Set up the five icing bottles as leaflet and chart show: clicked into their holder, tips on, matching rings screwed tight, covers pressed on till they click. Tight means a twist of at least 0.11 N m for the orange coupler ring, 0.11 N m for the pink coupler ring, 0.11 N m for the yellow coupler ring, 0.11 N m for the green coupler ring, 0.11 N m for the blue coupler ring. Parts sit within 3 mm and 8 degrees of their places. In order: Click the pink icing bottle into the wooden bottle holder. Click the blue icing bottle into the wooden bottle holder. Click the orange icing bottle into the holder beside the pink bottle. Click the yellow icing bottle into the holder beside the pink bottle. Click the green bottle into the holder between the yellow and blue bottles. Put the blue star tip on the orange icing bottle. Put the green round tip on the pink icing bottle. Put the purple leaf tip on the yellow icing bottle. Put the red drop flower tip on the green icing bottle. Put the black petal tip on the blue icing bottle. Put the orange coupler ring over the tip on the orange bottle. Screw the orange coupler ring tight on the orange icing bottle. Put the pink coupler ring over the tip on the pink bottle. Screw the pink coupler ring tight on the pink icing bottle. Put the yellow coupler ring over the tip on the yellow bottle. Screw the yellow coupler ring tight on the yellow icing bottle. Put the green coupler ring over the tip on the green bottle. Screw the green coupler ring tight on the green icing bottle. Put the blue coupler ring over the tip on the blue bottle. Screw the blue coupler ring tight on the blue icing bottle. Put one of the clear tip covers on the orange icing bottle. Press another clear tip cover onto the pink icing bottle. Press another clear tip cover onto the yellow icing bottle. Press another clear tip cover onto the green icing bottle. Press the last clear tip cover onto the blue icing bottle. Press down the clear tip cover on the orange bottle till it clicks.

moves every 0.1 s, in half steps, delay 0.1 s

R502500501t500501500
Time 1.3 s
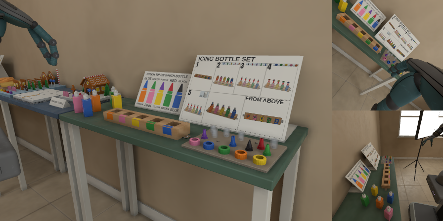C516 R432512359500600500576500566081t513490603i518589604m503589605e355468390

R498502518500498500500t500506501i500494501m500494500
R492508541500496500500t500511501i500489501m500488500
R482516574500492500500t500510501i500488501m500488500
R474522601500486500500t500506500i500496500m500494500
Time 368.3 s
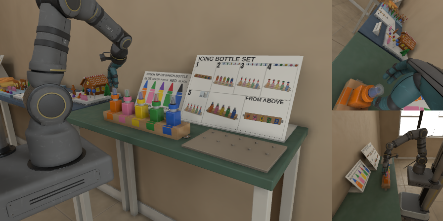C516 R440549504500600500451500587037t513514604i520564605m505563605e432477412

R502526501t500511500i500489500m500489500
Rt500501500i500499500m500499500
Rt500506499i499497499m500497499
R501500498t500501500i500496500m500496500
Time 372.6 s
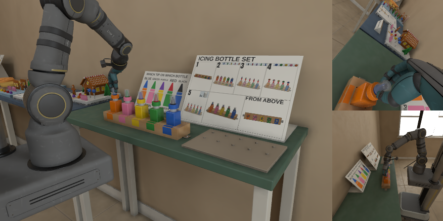C516 R440554504500600500451500587014t513526604i520553605m505551604e434478413

Ri499492498
R501508498
R501510498
R501510498498500499500
R500510500
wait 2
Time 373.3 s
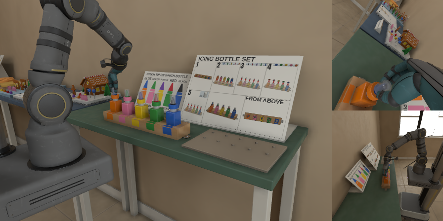C516 R440554504500600500451500587014t513526604i520553605m505551604e434478413

Rt502510497i499494498
R500510500t501503499i500498499m500499499
Rt500499500i500501500m500501500
R501508498t500499500i500502500m500502500
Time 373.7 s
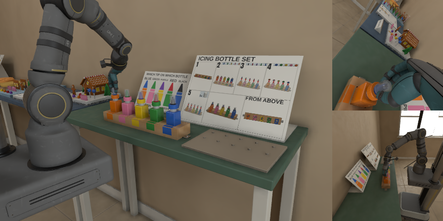C516 R440554504501600500451500587014t513525604i520553605m505550604e434478414

R503500499t500499500i500502500m500503500
R503492499t500498500i500503500m500503500
R503476499t500494500i500506500m500507500
R499460497t500497500i500503500m500504501
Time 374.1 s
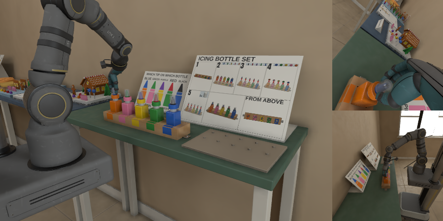C516 R440555504500600499451501587020t513523604i520556605m505554604e434478414

R497436493t500492500i500507500m500509501
R490418486t500488500i500511500m500512501
R478414471t500484500i500516500m500516500
R465424455t500482500i500517500m500518500
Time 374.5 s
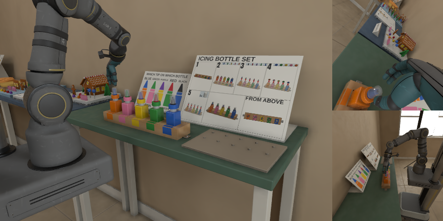C516 R439544503501600500451501587041t512513604i520566605m506566605e430476411

R463444451t500486500i500514500m500515500
R468460457
R482478473t500496500
hold
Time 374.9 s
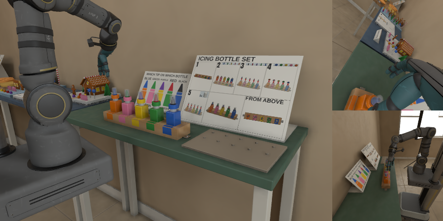C516 R433534495501600500451500587074t512497604i520582605m506582605e419475403

hold
hold
R509498508
R518502519t500504500i500497500m500497500
R530528534502500501500t500509500i500491500m500492500
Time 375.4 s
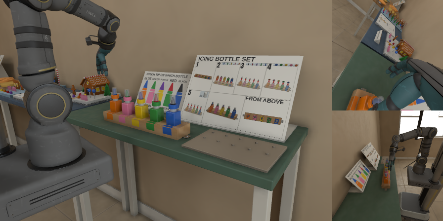C516 R432533494500600500451501587075t512496604i520583605m506583605e418475402

R536558543t500512500i500488500m500488500
R536572543t500512500i500488500m500488500
R530564534t500502500i500499500m500499500
R519540522t500506500i500497500m500498500
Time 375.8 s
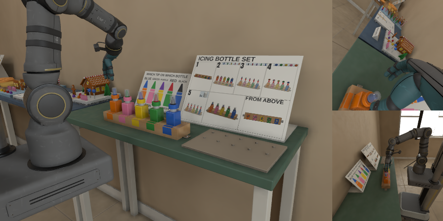C516 R437541501500600500451500587052t513507604i520571605m506572605e427476408

R511518509500500500500t500502500i500498500m500497500
Rt500504500i500495500m500495500
Rt500503500i500496500m500495500
Rt500506500m500498500
